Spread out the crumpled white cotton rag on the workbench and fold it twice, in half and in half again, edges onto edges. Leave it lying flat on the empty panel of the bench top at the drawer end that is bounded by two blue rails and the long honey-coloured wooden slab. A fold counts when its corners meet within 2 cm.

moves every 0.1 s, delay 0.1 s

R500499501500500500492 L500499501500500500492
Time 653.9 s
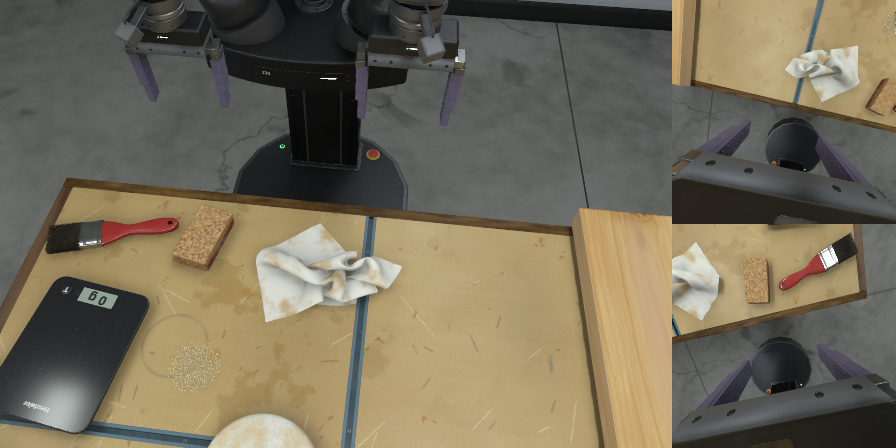C556 R442657416500600500401500511110e419572496 L528645394500600500401500511110e539572478

R504502492499499500500 L496503500499503500500
R509506479497497499480 L490509497498508501480
R514509467496495499500 L485515494497512501500
R517510458494494499472 L482518493496515501472
R519512454493494499500 L480519493495516502500
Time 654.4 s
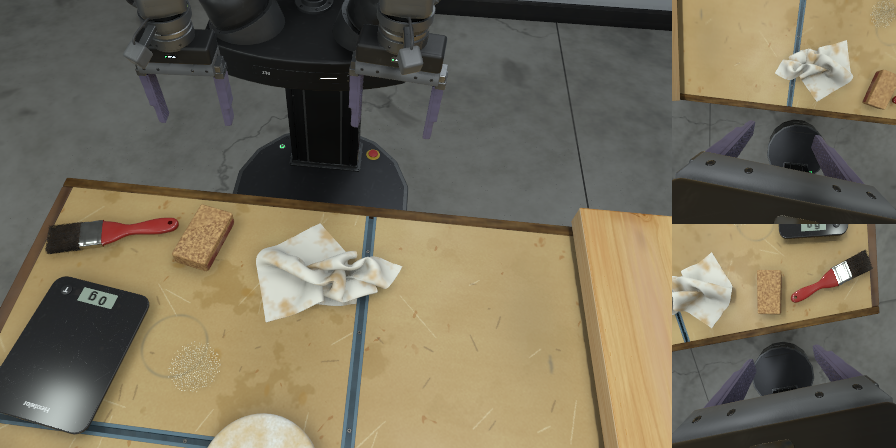C556 R447660405501600496400501506092e422574489 L523650392499600497403500525092e538572477

R519512453493494499478 L479519492495516502478
R520512453493493498500 L479520492495517502500
R520512452493493498484 L479520492495517502484
R519512452493493499500 L479519492495517502500
R519512452493493499485 L479520493495517502485
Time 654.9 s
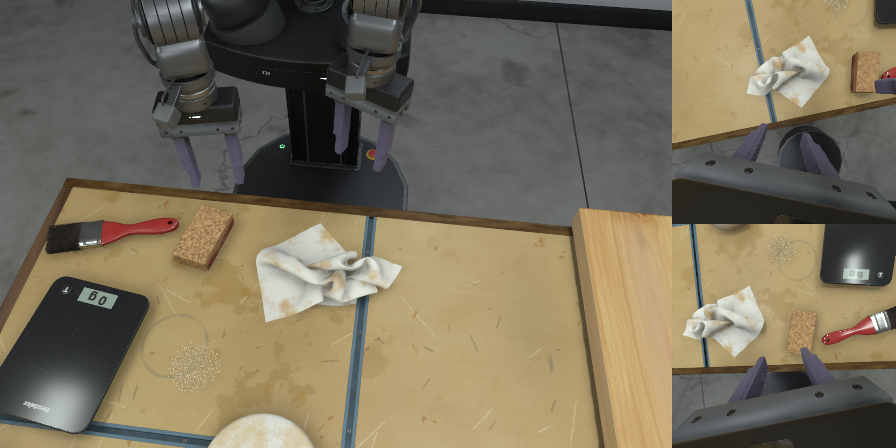C556 R458667378505599486400504493054e431581470 L512661387494599489416500554054e535573475

R520512452492494498500 L478520493495516503500
R519512453492494498487 L479520492495516503487
R519512453493494498500 L479520492495516502500
R518514454493494498495 L479521492495515501495
R516520459492495499500 L479525493496512501500
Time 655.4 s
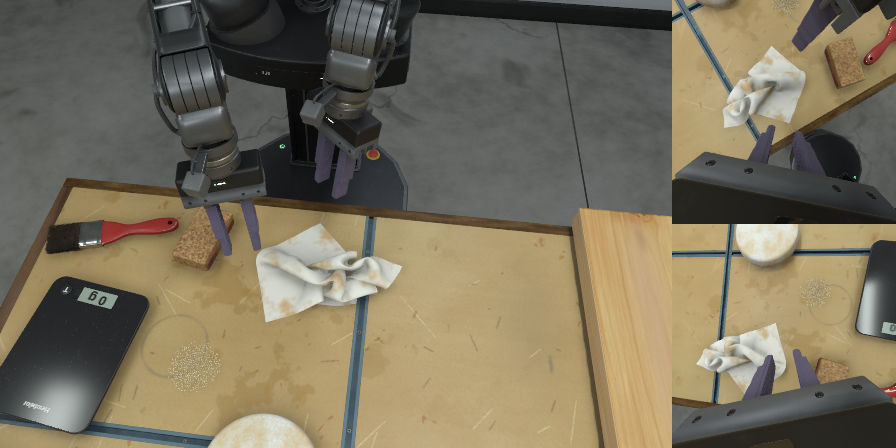C556 R469674352510596475402505481028e439597452 L500673382486598484437503578028e532575469

R514526466492497499500 L480530493497508502500
R510527474493498499500 L483529494498504501500
R507524482494499499500 L487525496e485510486
R504515490496500499500 L492516498e489507491
R501505497 L497506500500500501500e496504496
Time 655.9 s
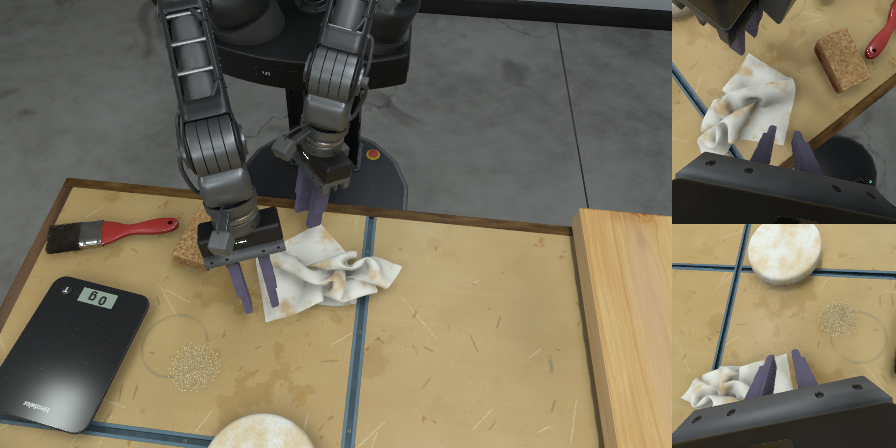C556 R476688337513593466403505475028e445614442 L491688378483597483446505584028e526580461

R500500500 L500500501
hold
hold
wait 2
R499498503 L500498502
hold
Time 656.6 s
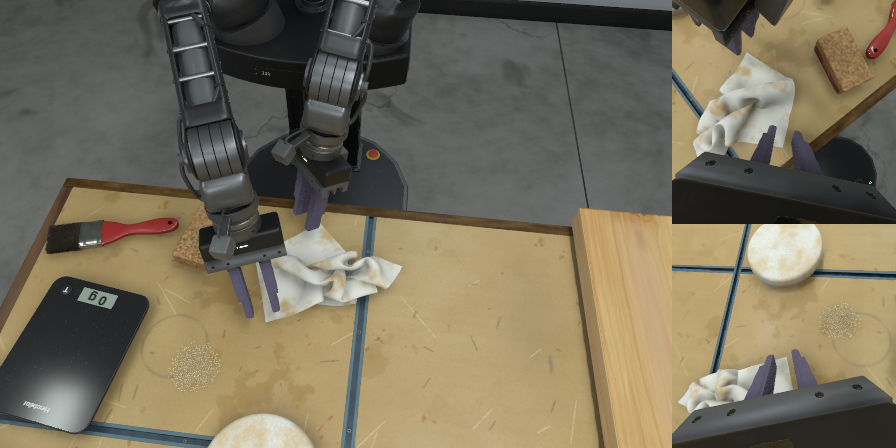C556 R476689336514593465403505476028e445615442 L491689378482597483446505584028e525581460

hold
hold
R500510501500501500500 L499510502500501500500
R500520500501503500500 L498521502
R500524500501503500500 L498524502500501500500
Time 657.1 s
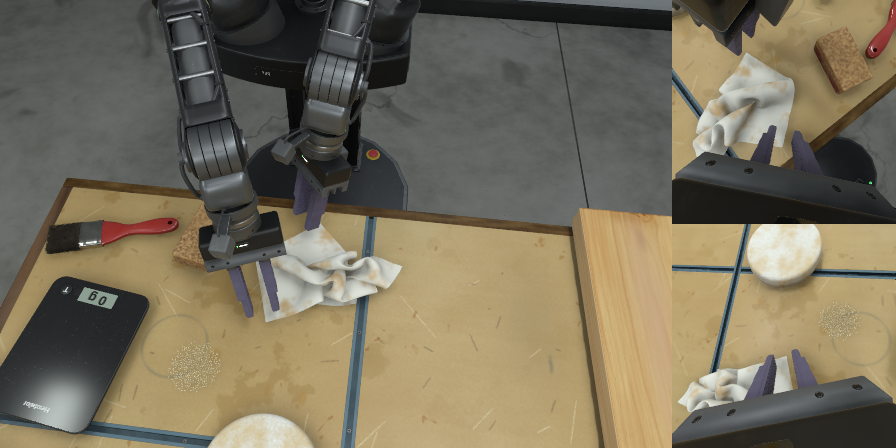C556 R476690337513593465403505476028e445615442 L490690378482597483446505584028e525581460

R500520501501502500500 L498520502
R500515502 L500516502
R500512501 L500512502
R500513501 L500513501
hold
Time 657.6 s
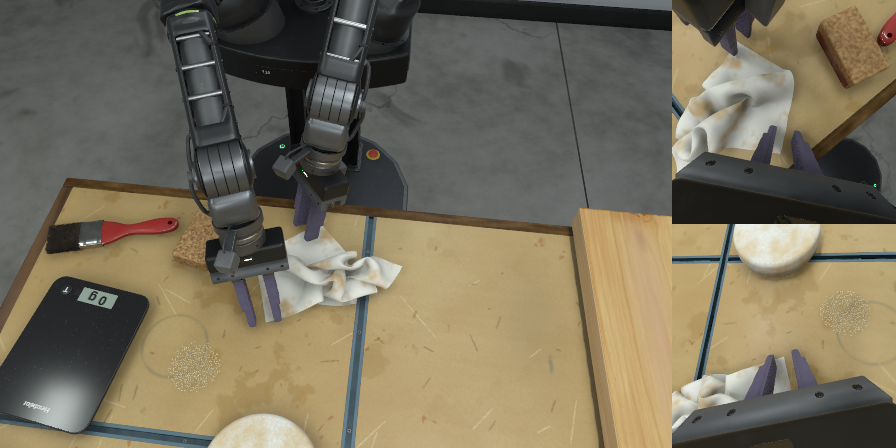C556 R475698336512593465402505479028e446619440 L490698379481597482447505585027e524584456

hold
R500507501501500499493 L500507501500500499493
R501502501501500499486 L500502501500500499486
R502501502 L501501500
R504501502501500499484 L501501499499500499481
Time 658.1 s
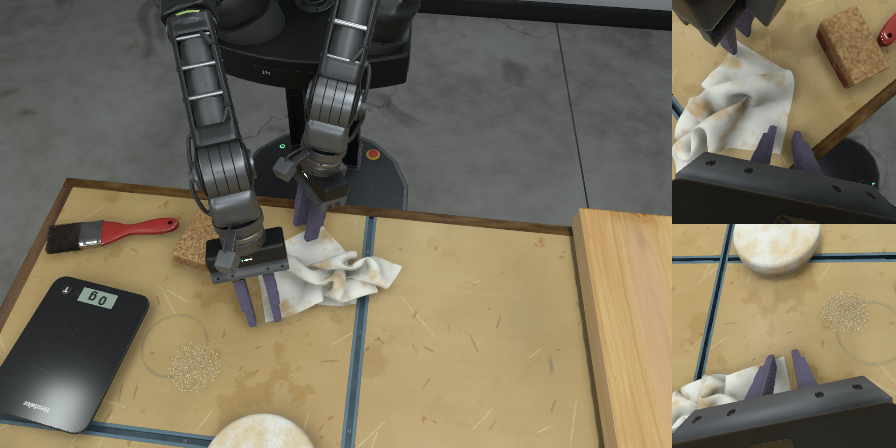C556 R475698336511593465402504480024e446619440 L490698379481597484447504585028e524584456

R503501502 L502501499
R503501502 L501501500499500500494
R504501503500500500495 L502501499
R504501503 L502501499500500500500
R503502502 L503501498
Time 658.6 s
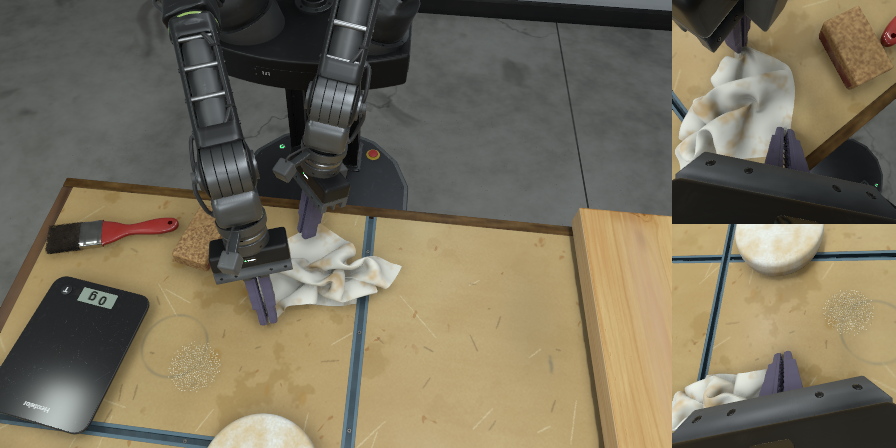C556 R477698337512593466402505480002e447619440 L490698377482597483447505585005e524584456

R503501502 L502501498500500500495
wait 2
L501501501
hold
R501499502 L501499501500500499500
R500489501500501500500 L502489500500500497500
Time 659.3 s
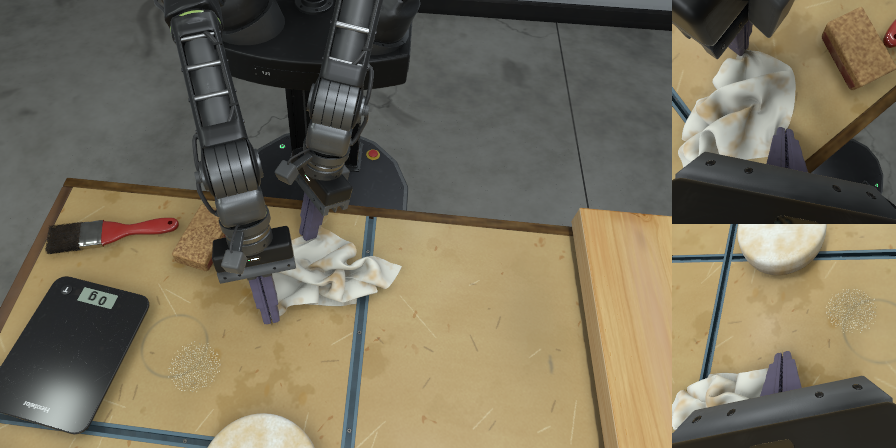C556 R478698337512593466402505480002e447619440 L491698376482597483447505585002e524584455

R499476500499503501500 L502475499500500495500
R498463500498505500500 L503462498499501493500
R496458501498508499500 L505457497499502492500
R494460500499512497500 L507459494499504494500
R493464499499515495500 L509464491498505495500e500497505
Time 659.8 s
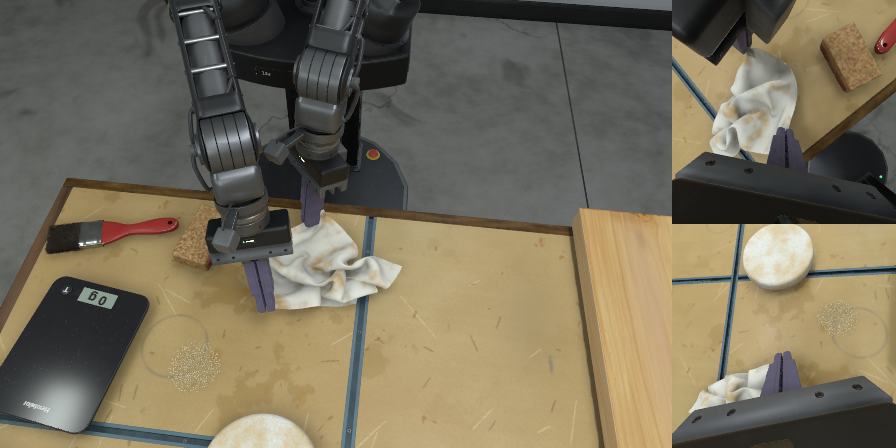C556 R477681336509592463401506490002e448612444 L493681375492598482450512586002e523580462

R492469499498516493500 L510469489498506497500e501498502
R492472500498516492500 L509472490498506498500
R493474500498516492500 L510474490498506498500
R492474500498516492500 L510474490498506498500
R492473500498516492500 L510474490498506499500
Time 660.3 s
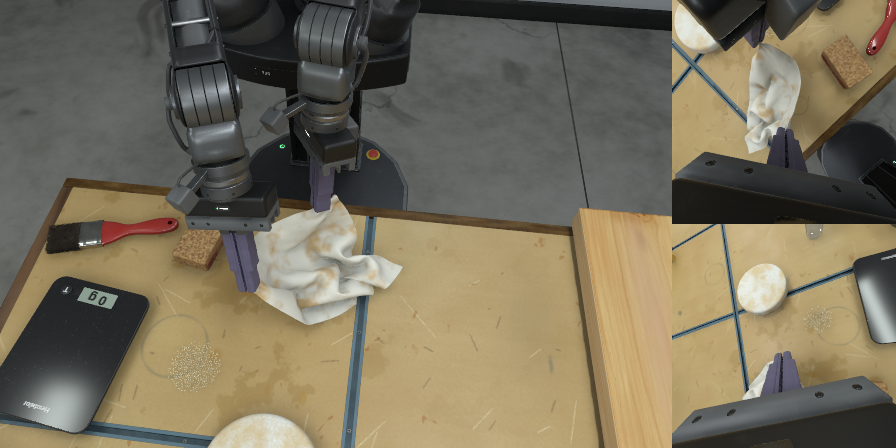C556 R473666335510590457404520520002e446604448 L499665369495598479461517590002e525579463

R493474500499516492500 L510475490498506499500
R493476499499516492500 L509476488498506498500
R493477499498516492500 L508477487497506498500
R494478499498515492500 L508479486496506498500
R495479500498515491500 L509480485496506498500
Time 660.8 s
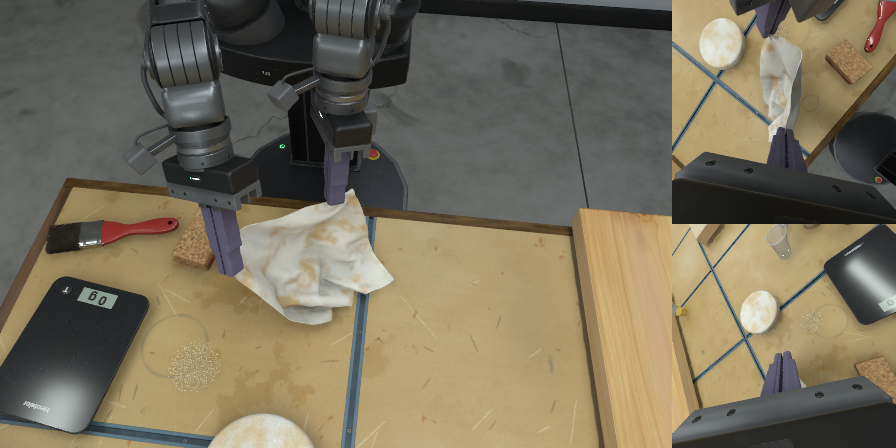C556 R469652334509587451419535546002e445600450 L504652362495597476472522593002e528580461

R495481499498515491500 L508481483495506498500
R495482499499515491500 L507482482495506498500
R496484499499515490500 L507483481494506498500
R497485498498515490500 L508485480494506498500
R497485498498515490500 L508485479493506498500
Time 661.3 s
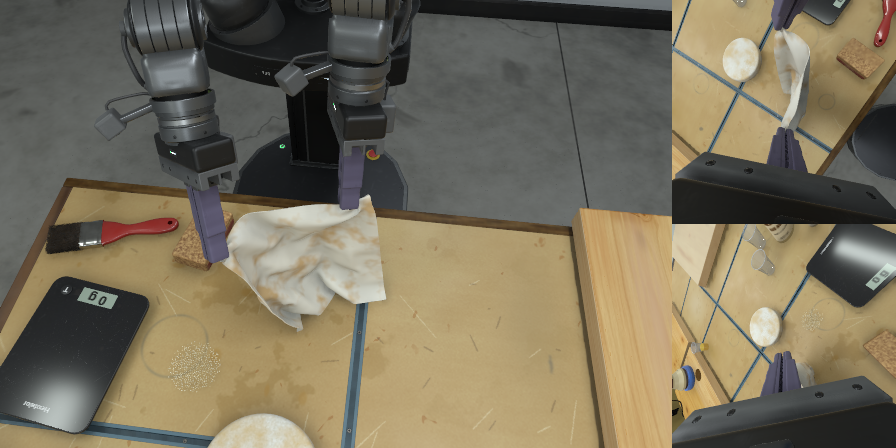C556 R467643333510584447440548564002e445598452 L508643352495595469483530594002e528582457

R497485499498515490500 L507485479493506498500
R497485498498514490500 L506486479493505498500
R497486497498514490500 L506487478493505498500
R497488496497514490500 L507487476492506498500
R498489494496514489500 L508488474492506498500
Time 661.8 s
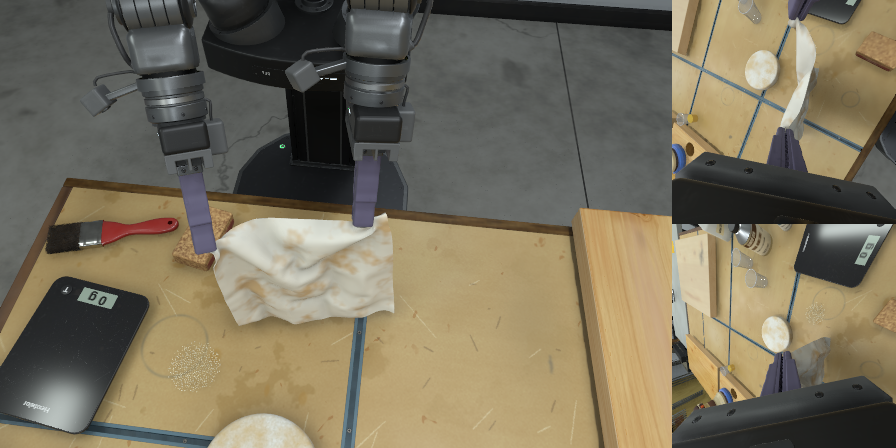C556 R465636331510581442470559576002e445596453 L512636340495591458494541591002e529587452

R499490492496514489500 L507489471490505498500
R501492488495513489500 L507493468489505498500
R502497481493512489500 L507497463487504498500
R503502477492510490500 L507501459486504498500
R504504478492507492500 L506503464487503498500
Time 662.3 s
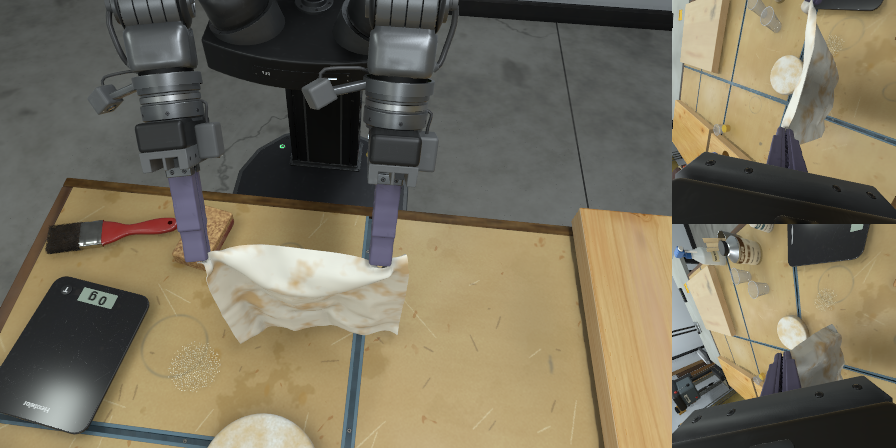C556 R465632324511573432503568574002e446597453 L517632323494582443505557582002e530594444

R503502483493505494500 L504503474490502499500
R501500493496503497500 L502500487494501499500
hold
R500499502
hold
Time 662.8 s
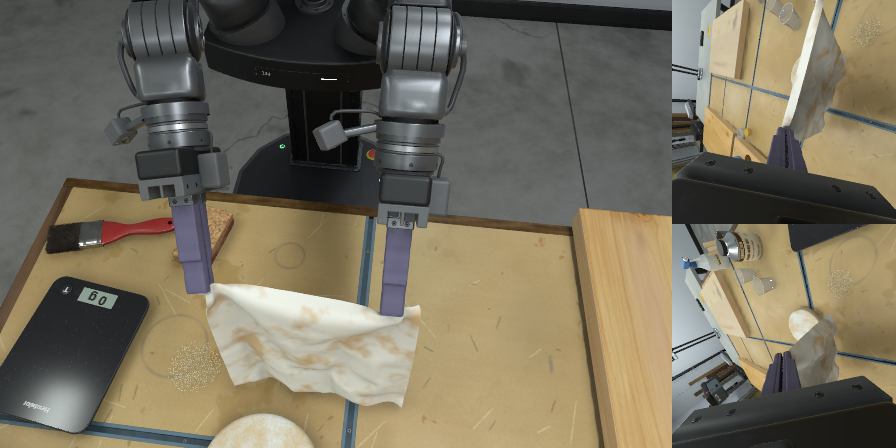C556 R467633316511566425516573566002e447600451 L519633310494573432509568573002e531599440

hold
hold
L500500502
hold
hold
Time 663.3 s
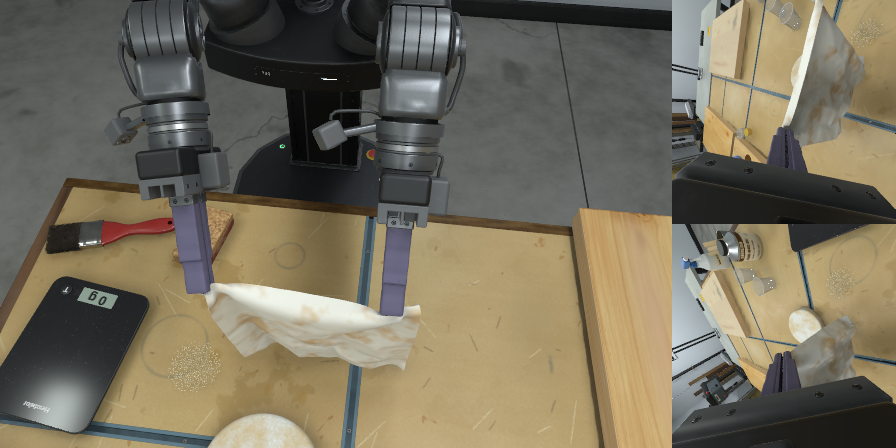C556 R467633316511566425516573567002e447600451 L519633310494573432509568573002e531599440

hold
hold
L499499502
hold
hold
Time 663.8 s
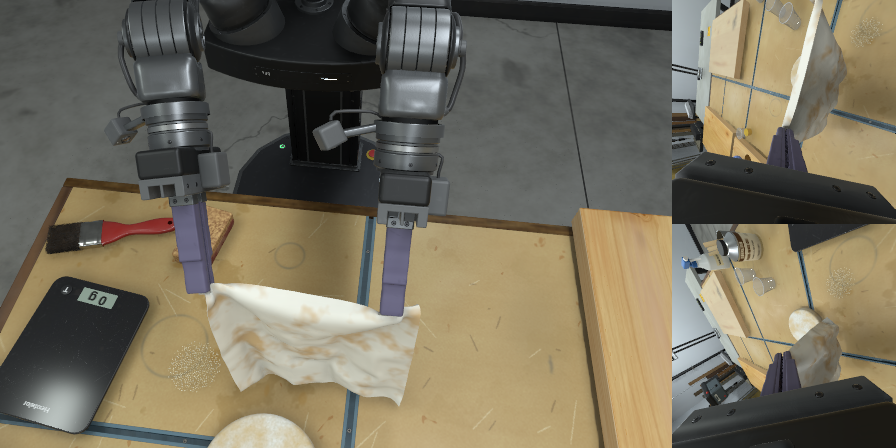C556 R467633316511566425516573567002e447600451 L519634310494573432509568573002e531599440

hold
hold
hold
hold
hold
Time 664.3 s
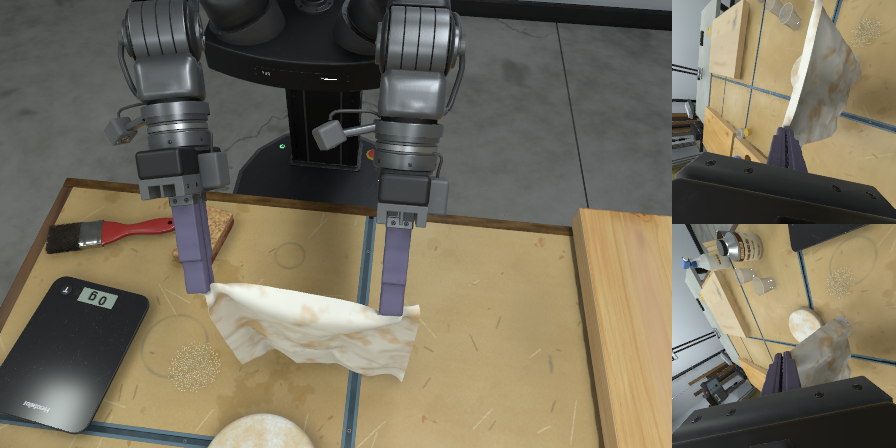C556 R467633316511566425516573567002e447600451 L519634310494573432509568573002e531599440

hold
hold
hold
hold
hold
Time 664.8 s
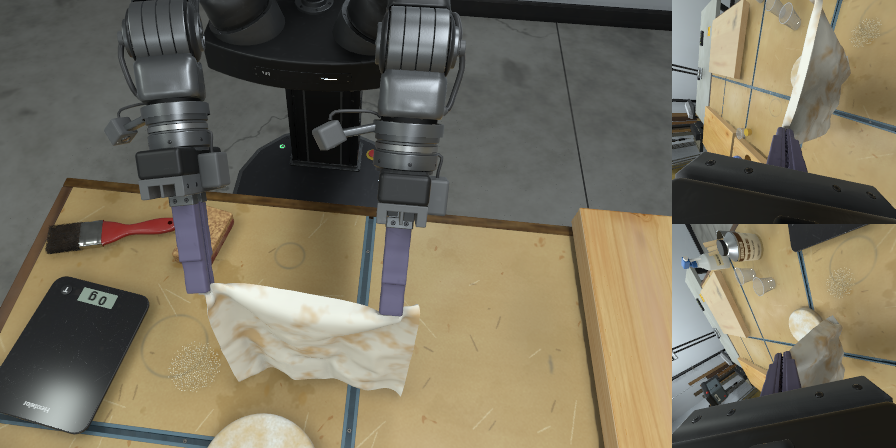C556 R467633316511566425516573567002e447600451 L519634310494573432509568573002e531599440

hold
hold
hold
R500500503 L500500504
R501506512504500500500 L501506513502500500500
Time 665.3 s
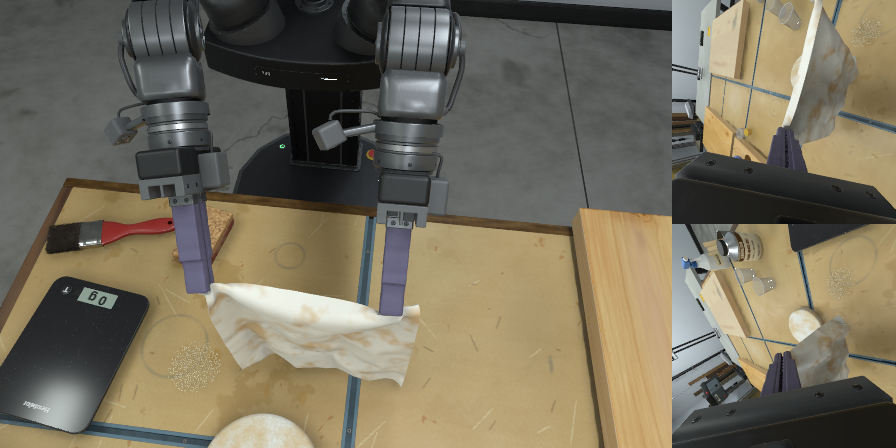C556 R467633316511566425516573567002e447600451 L519634310494573432509568573002e531598440

R502512523508500500500 L503512523505500500500
R503517532511500501500 L504517531507500499500e500482517
R504522536513500501500 L504521536509500499500e500482518
R504525537513500501500 L504525537509500499500
R503527536511500502500 L504527535508500499500
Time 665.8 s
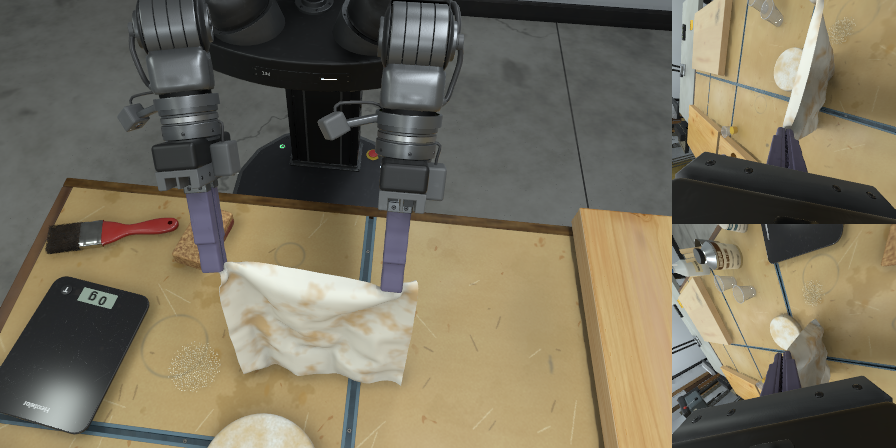C556 R468643330510578438515561578002e447592457 L520643325494580441510560580002e532587451

R504530534509501503500 L504530534506500499500
R504532532506501503500 L504532533504500500500
R504535531503501504500 L504535531
R503536530501501505500 L503536529
R503537529501502505500 L503537528
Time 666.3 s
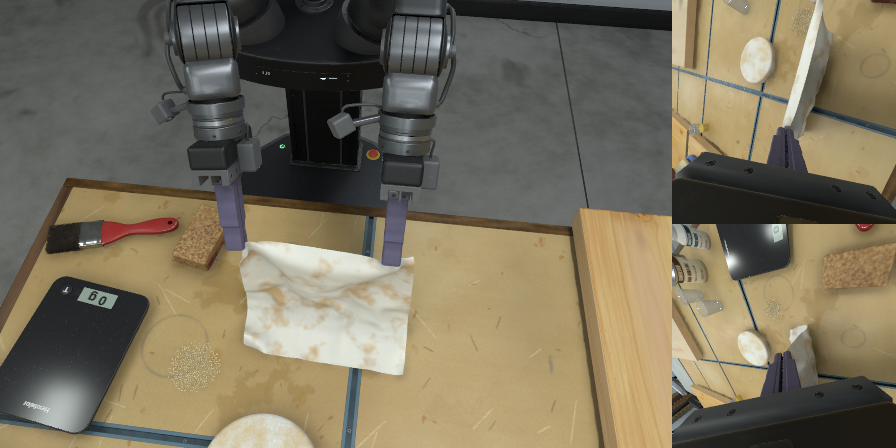C556 R470659346505585447513552584002e449586464 L522659341495584447510553584002e536581459

R503537528501502505500 L503537528
R503537528500501505500 L503536529
R503535528500501504500 L503534529
R503529529500501503500 L503529529
R503525530 L503525529
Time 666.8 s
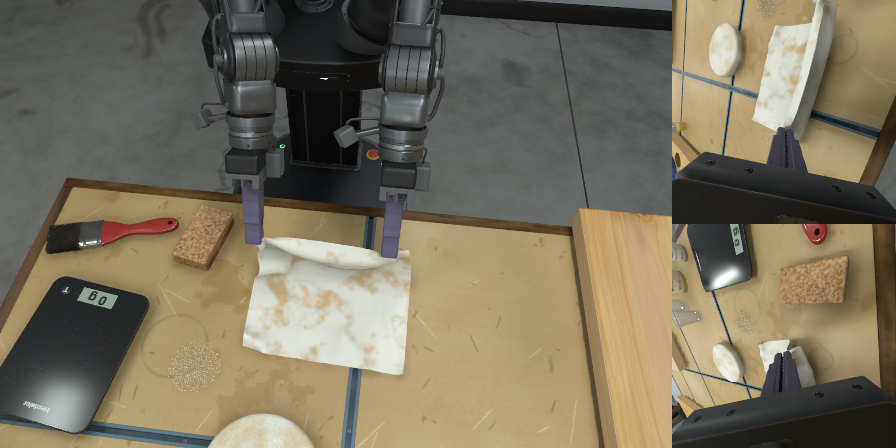C556 R472679361496585447510553584002e457583471 L524679356495585447510553584002e538578464

R503521530 L503521529501500501500
R503518529501500501500 L503518529
R503516528 L503516529
R503515528 L503515529
R502513526 L503513526
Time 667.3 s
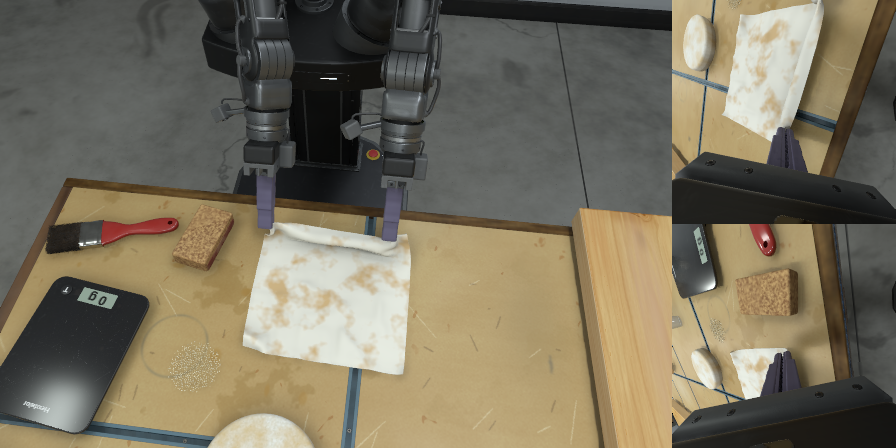C556 R474691377494585447509553584002e465581479 L526691371494585447509553584002e538575468

R502511522500500500524 L502510522500500499524
R502505513 L501504513
R500499505 L500499505
hold
L499498501501500500500
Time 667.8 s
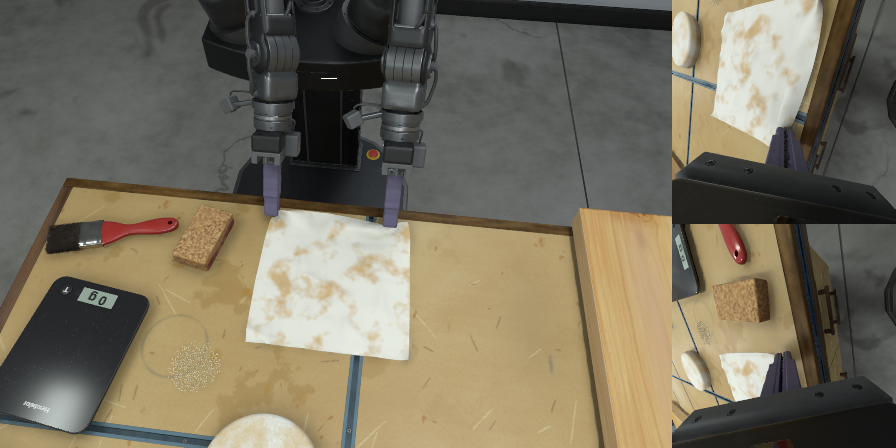C556 R474695386494585447509553584004e468580483 L527696380494585447510553584013e537574472

R500497502504500499500 L500497502504500500500
R500496503509501499510 L501496502509500499500
R499495503513500499500 L501495503513500498500e504503495
R499494503515500498500 L501494503514500498500
R498493504515500497500 L500494504515500498500
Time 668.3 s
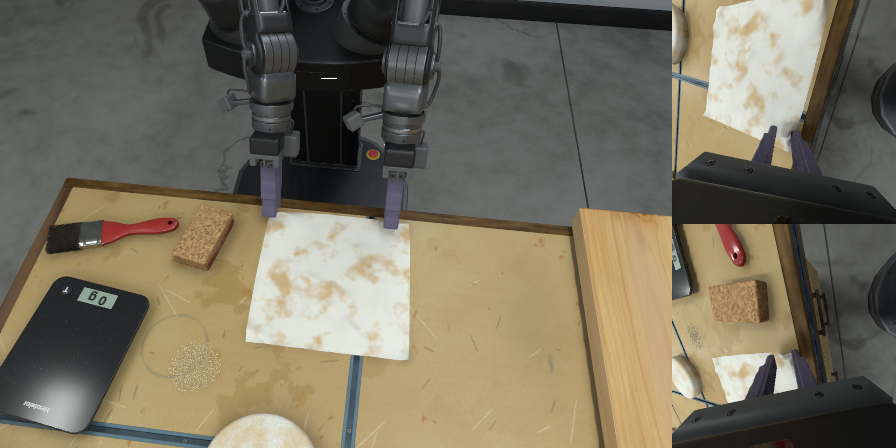C556 R474694387495592461510540591027e459580477 L527694381496592461511540591026e539575470

R499493504515500498500 L501494504515500498503
R499494504515500498500 L501494504515500498500
R500494504515500498500 L501494504515500498500
R499495504513500498500 L500495503513500499500
R499496503510500498500 L500496503510500499500
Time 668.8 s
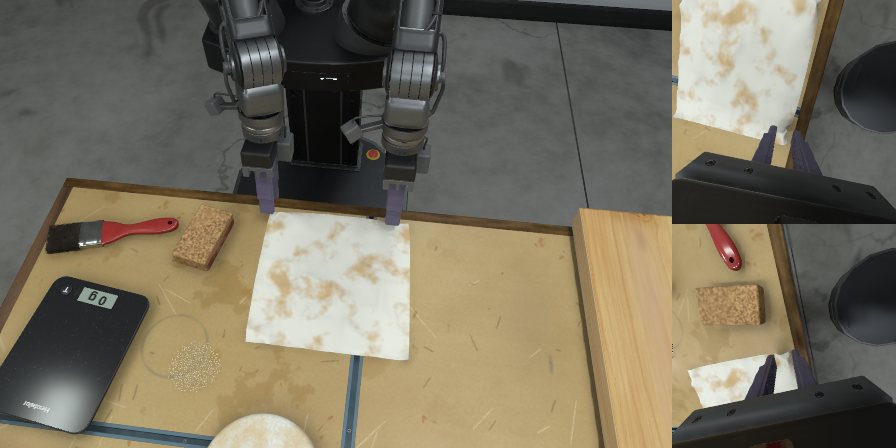C556 R474691388498599485511515598027e454583470 L528691382499599485511515598029e537578463

R500497502 L500497503
hold
R500499502500500500500 L500499501500500500500
hold
hold
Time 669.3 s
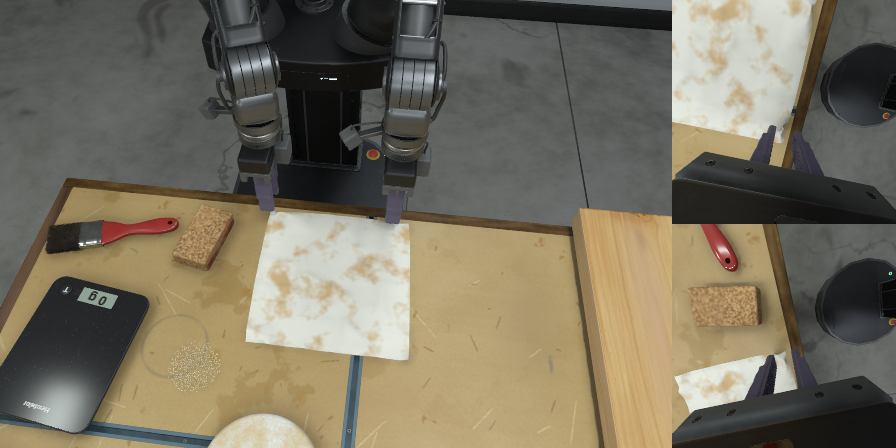C556 R474690389500600494511506599027e453585466 L528690383499600495512506599029e536580460

hold
hold
hold
L500499500
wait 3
R504507501 L503506502
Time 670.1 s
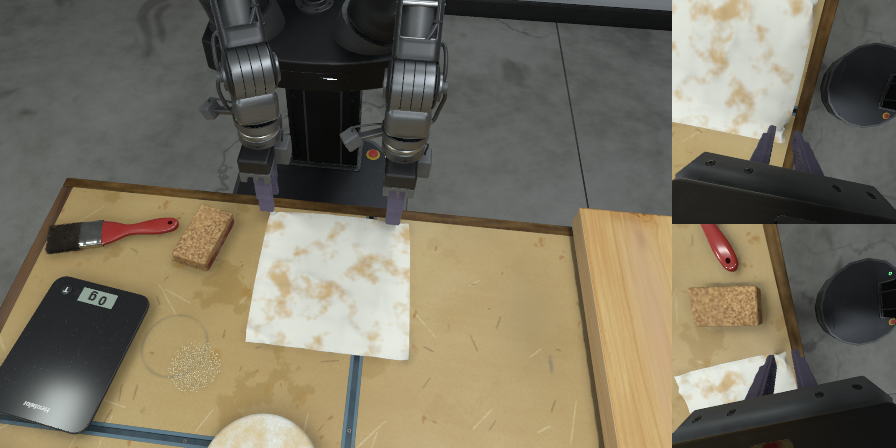C556 R474690389500600494511506599027e453585466 L528690383499600495512505599029e536580460

R509514501500499500500 L506513503
R509516501 L506515503
R506514501 L504514502500499500500
R502512501 L502512502
R500509501 L500509501
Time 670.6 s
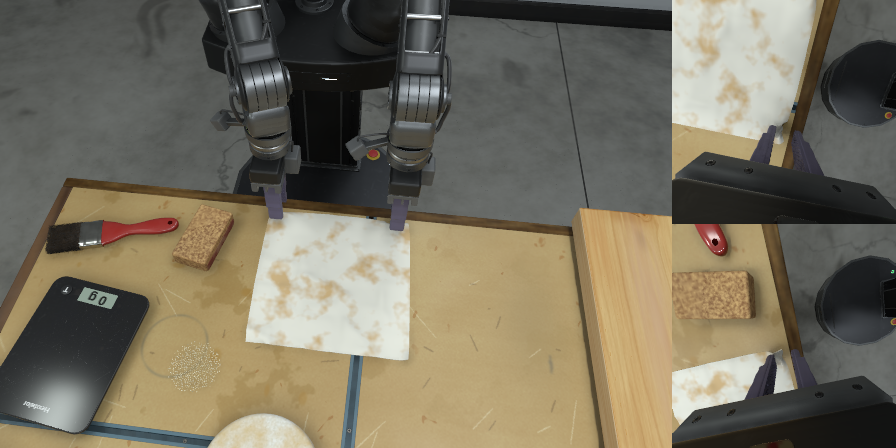C556 R478697389499600495510505599027e456588464 L530697383499600495511505599029e536582458

R499505501 L499504501
L500501501
hold
R500502501500500500494 L500501501500500500492
hold
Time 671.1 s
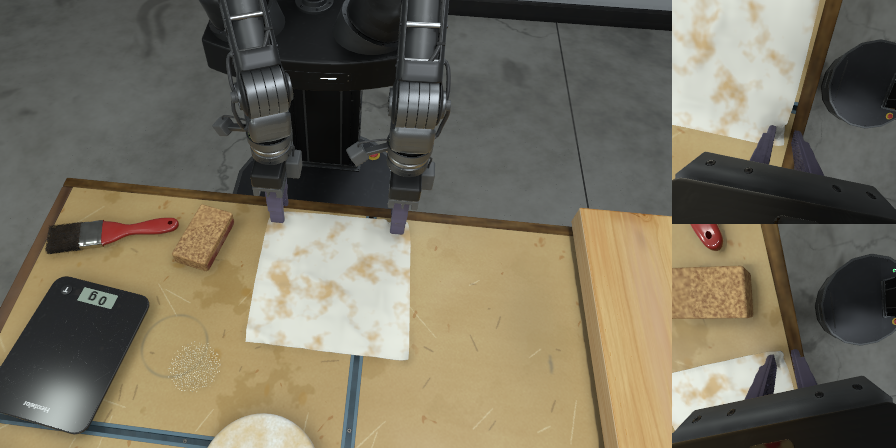C556 R478699389500600495511505599027e456589463 L531699383499600495511505599029e536582456

hold
hold
hold
hold
R499501499499500500492 L499501499499500500493
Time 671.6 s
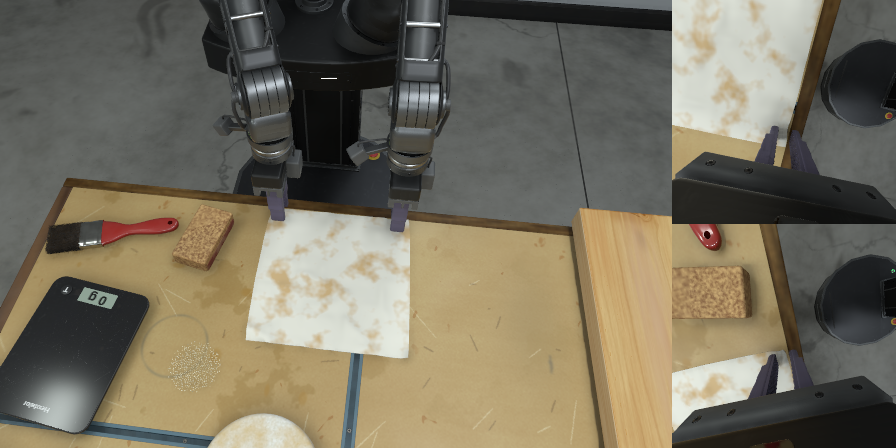C556 R478699389500600495511505599022e456589463 L531699384499600495511505599021e536583456

R499501498 L499501498
R499501499500500500493 L499501498500500500493
R499501498 L499501497
R499501499 L500501499
R499502498 L500501498500500500495
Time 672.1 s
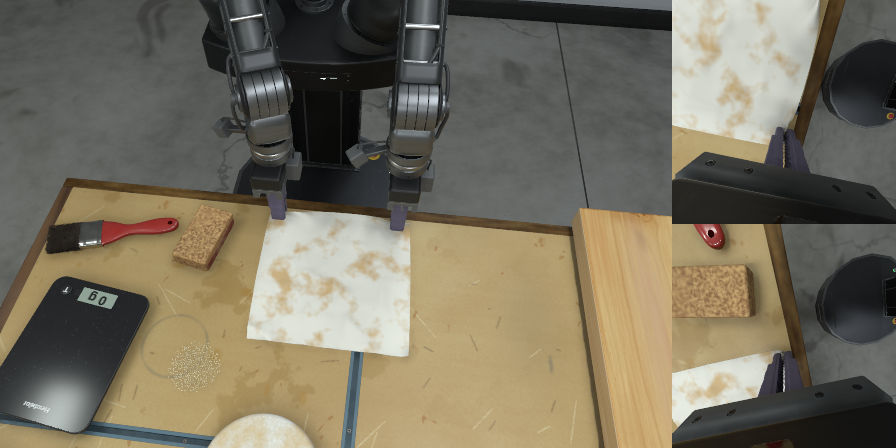C556 R478699388500600495511505599005e456590462 L530699382500600495511505599005e535583456

R499502498 L499501498
R499501498 L499501498
R499501498 L499501498
L500501499
R499502500 L500501500
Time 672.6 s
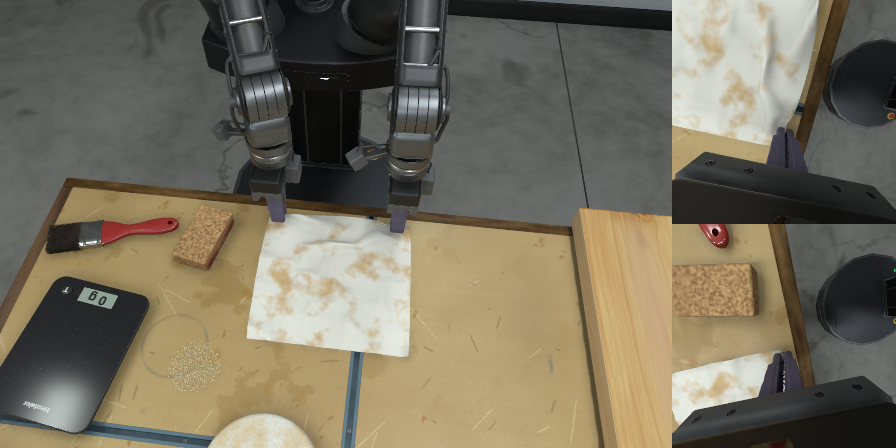C556 R478699386500600495511505599005e456591461 L530699381500600495511505599002e535584455

hold
hold
R500496508501500500500 L500495508501500500500
R501489516 L501489515502500500500
R502482522502500500495 L502482522502500500500
R502479525503500500500 L503479525503500499500e505487519
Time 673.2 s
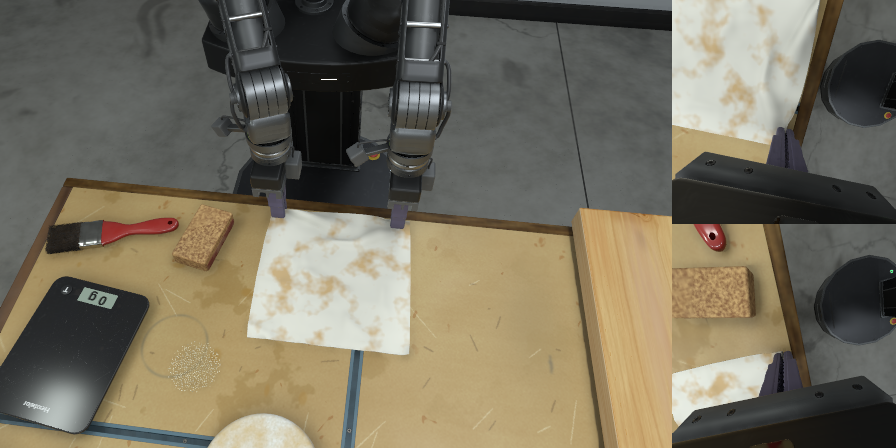C556 R478697389500600496511504599004e456588464 L530697383499600496511504599002e536582457

R502482522 L503482521e503490515
R501486516502501499500 L502487515502500499500
R501492509 L501493509502500500500
R500498504501500500500
hold
